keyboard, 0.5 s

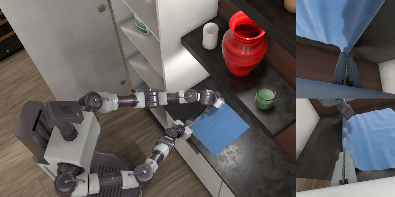R 74 1997 945, 58 55 60, 72 0 -70, 3. L 245 2000 1086, 45 81 38, -64 0 77, 6. Camera 2037, -8 87 49, 100 9 0

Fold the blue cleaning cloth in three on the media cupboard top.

R> d15 r15 s19 e2 z2 L> d16 r15 s20 i2 e4 l3 x2
